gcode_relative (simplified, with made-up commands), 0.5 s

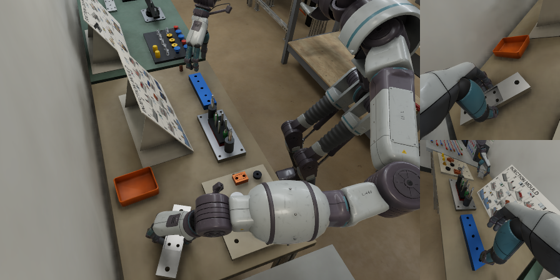R 612 -123 140, 1 -1 -100, 58 82 0, 71, tips 21 12 153, 34 103 155, 9 104 155. L 793 571 26, 0 0 -100, -95 32 0, 50, tips 22 -24 153, 34 -93 155, 9 -94 154. Base. Camera 756 941 885, -12 -64 -76, -98 18 0

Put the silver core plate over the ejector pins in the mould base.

T1 G91 G1 X0.0 Y0.0 Z0.0 A0.0 B0.0 C0.0 S71.3
T2 G91 G1 X0.0 Y-0.5 Z20.7 A0.0 B0.0 C0.0 S34.7
